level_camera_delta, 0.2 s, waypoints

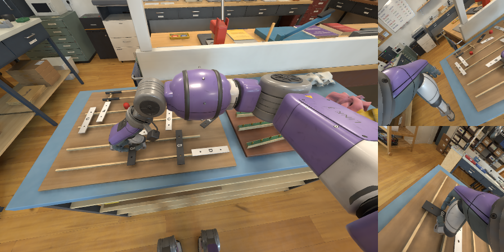R -187 381 197, 0 100 0, -99 0 -16, 10, tips 18 29 107, 18 63 108, 6 44 67, -10 40 59. L -475 149 115, 0 100 0, 14 0 -99, 96, tips 15 12 123, 21 -106 124, 4 -106 125, -13 -107 122. Base. Head -8 52. Camera 411, 0 79 62, 100 0 0

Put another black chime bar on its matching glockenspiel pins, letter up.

R500494499500500500490t500507497i501492497m500500497r500501497 L500500500 B500500500
